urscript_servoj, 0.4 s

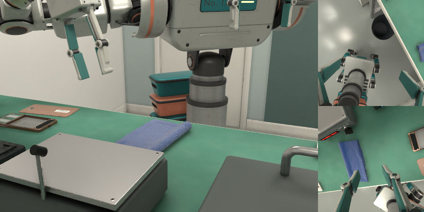R joints -41 82 76 122 -119 123 38, 410 -498 149, 23 17 -96, -77 -58 -29, 60. L joints 127 1 -86 92 -99 114 -125, 413 -71 214, 0 0 -100, 0 -100 0, 144. Torso joints 215. Camera 1103 -611 292, -89 34 -32, 36 93 -1
servoj([-0.7102, 1.4303, 1.3344, 2.1316, -2.0832, 2.1512, 0.6685]) # right
rq_move(148) # right
servoj([2.2082, 0.0182, -1.4987, 1.6008, -1.7342, 1.9944, -2.1839]) # left
rq_move(0) # left
set_torso([0.215])

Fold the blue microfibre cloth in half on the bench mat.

halt
